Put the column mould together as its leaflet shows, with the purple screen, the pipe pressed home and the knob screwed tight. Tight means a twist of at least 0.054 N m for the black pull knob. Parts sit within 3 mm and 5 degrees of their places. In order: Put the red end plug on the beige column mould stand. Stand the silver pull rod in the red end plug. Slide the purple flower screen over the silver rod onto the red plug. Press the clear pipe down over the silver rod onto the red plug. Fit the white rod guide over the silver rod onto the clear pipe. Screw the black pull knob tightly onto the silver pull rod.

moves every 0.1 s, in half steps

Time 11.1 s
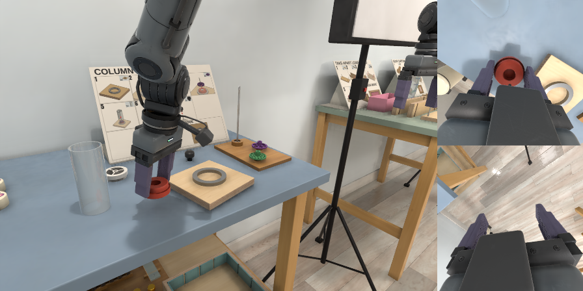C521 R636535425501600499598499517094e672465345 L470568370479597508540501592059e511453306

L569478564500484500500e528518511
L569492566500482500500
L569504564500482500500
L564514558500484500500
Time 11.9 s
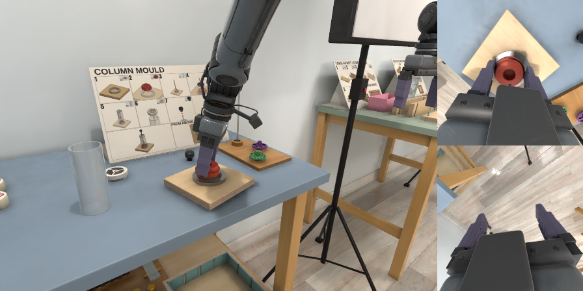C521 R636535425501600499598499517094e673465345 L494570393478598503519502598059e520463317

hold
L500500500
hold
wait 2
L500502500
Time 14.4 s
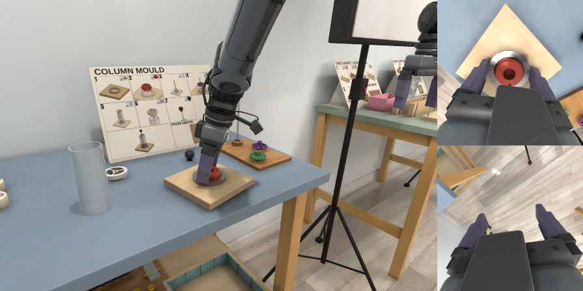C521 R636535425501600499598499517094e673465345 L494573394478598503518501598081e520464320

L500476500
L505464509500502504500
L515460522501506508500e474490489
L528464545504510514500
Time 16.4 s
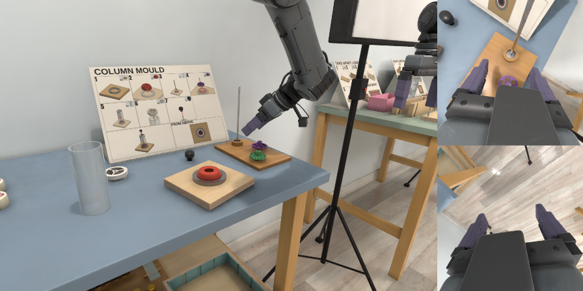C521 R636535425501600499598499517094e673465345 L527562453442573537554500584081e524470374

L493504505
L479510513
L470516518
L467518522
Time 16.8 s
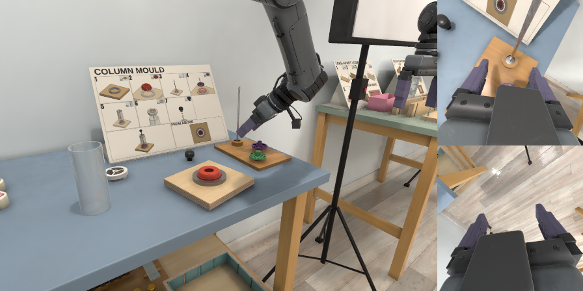C521 R636535425501600499598499517094e673465345 L523565456442573537554501584081e524470375

L469518522500500498500
L472516522
L480512515
hold
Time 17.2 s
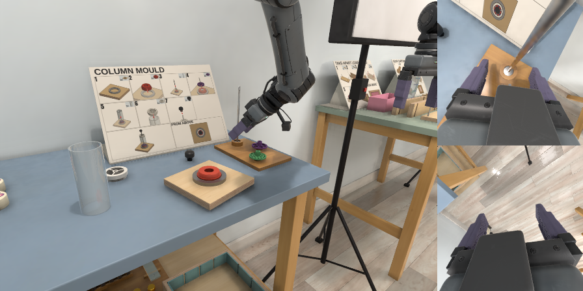C521 R636535425501600499598499517094e673465345 L517568460442573537554500584081e525469377

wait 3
L500500500500500500460
L500500500500500500460
L500500500500500500460
hold
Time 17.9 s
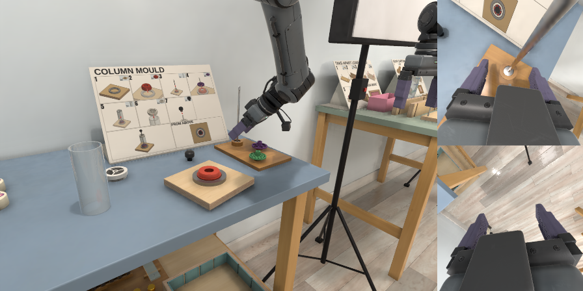C521 R636535425501600499598499517094e673465345 L517568460443573537554500584081e525469377

hold
L500500500500500500460
L500500500500500500460
L500500500500500500460
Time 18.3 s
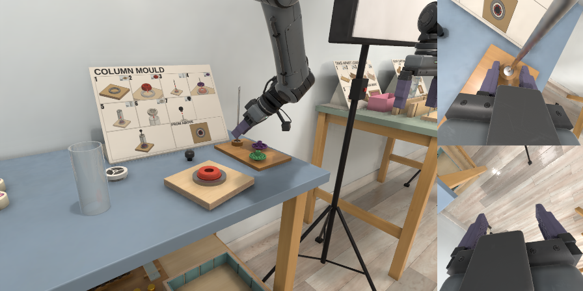C521 R636535425501600499598499517094e673465345 L517568460443573537554500584041e525469377

hold
hold
hold
hold
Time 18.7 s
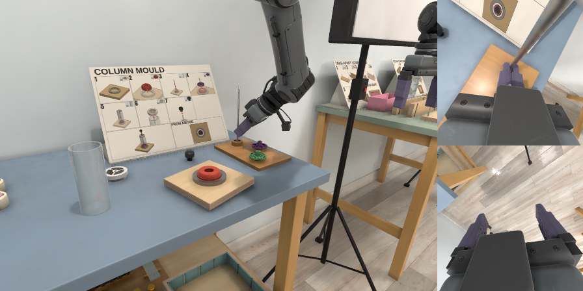C521 R636535425501600499598499517094e673465345 L517568460443573537554500584005e525469377

L500494500
L498482502
L498470500
L498464496
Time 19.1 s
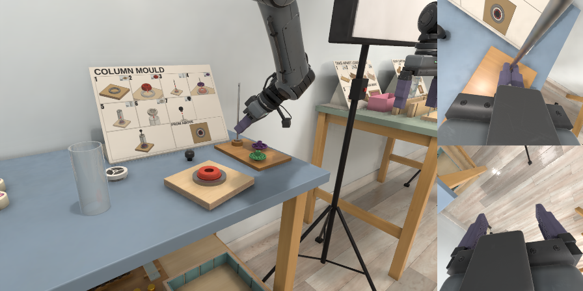C521 R636535425501600499598499517094e672465345 L517566460443573537554500584005e522469376

L496466480
L488472455e451496466
L479476428e442494453
L473478413500498502500e441492445
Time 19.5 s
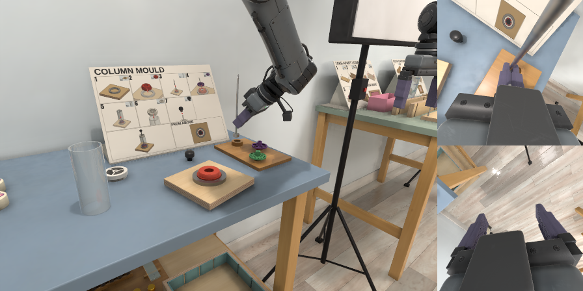C521 R636535425501600499598499517094e672465345 L515558451443573537554500584005e512468368

L472482403e444488441
L469486399500496500500e446484440
L467490397e450480442
L465494398e457478443
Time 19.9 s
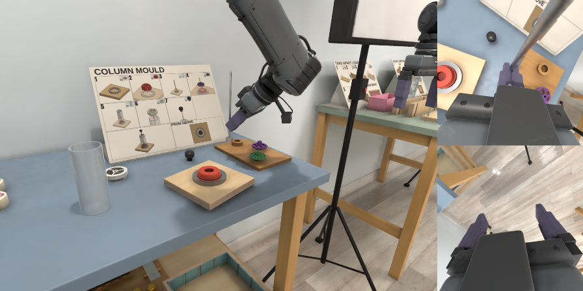C521 R636535425501600499598499517094e672465345 L508554429442573535552500585005e499465355

L465498398500498502500e461476442
L463500396e463474444
L463504400500498500500e465474446
L464512408498498500500e474476451
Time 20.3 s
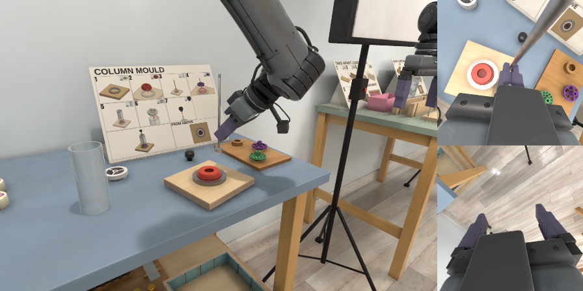C521 R636535425501600499598499517094e672465345 L502554409441573535551500586005e491459342

L470518425e483480464
L479520446500498500500e493488477
L486516469
L497506488
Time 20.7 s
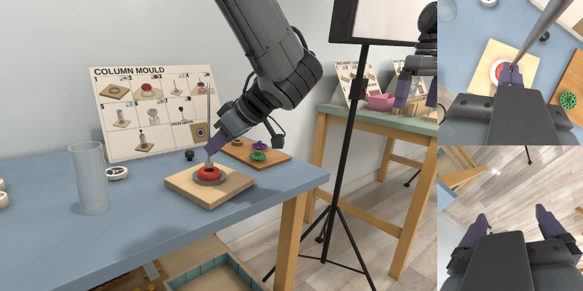C521 R636535425501600499598499517094e672465345 L495558394441573534550501586005e488456336

L500500498
hold
hold
L502504500
L504506500
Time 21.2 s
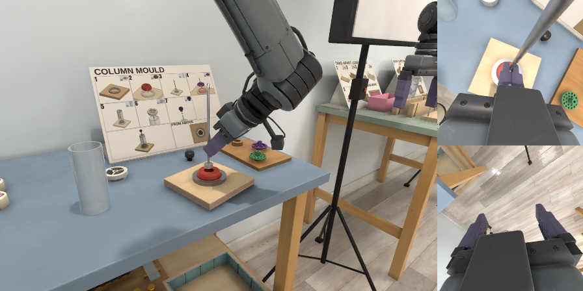C521 R636535425501600499598499517094e672465345 L495559393441573534550501586005e488456336

L504506500
L500506500
L500508502
L500510502
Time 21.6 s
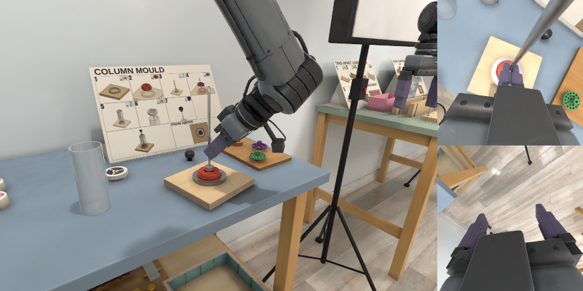C521 R636535425501600499598499517094e673465345 L496560393441573534550501586005e490457336

L500508500
L502508500
L502508500
L502508500
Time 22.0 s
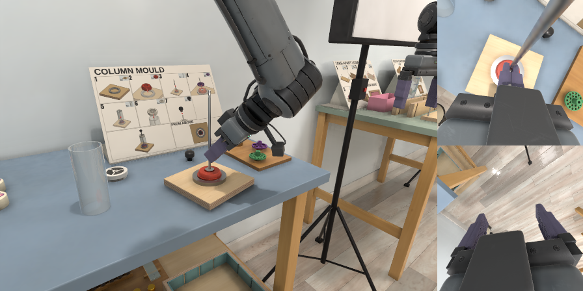C521 R636535425501600499598499517094e673465345 L496562393441573534550501587005e491458336

hold
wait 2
L500500500500500500540
L500500500500500500540
L500500500500500500540
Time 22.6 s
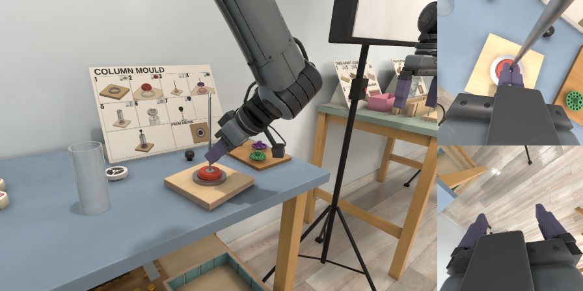C521 R636535425501600499598499517094e673465345 L496563393441573534550501586005e491458336

L500498500500500500540
L500498500500500500540
L500500500500500500531
hold
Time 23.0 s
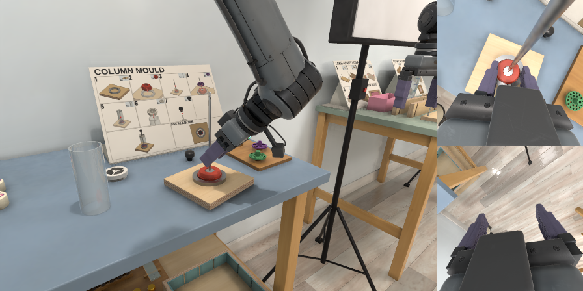C521 R636535425501600499598499517094e672465345 L496563393441573534550501586045e491458336

hold
hold
hold
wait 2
L505498495
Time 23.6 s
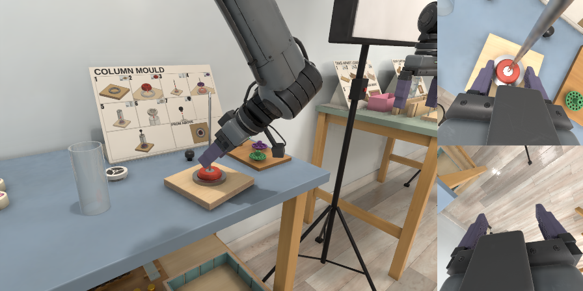C521 R636535425501600499598499517094e672465345 L496563393441573534550501586060e491458336

L517496490
L529494488
L533494492500502500500
L539496509500508500500
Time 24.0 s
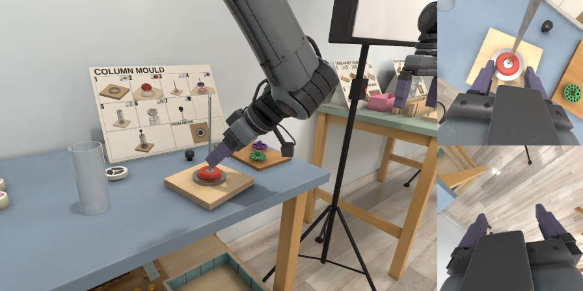C521 R636535425501600499598499517094e673465345 L502562391441573534551500586060e493459335

L547498534500516500500e515514522
L552500562500524500500
L555502582500530500500
L554504590500534500500
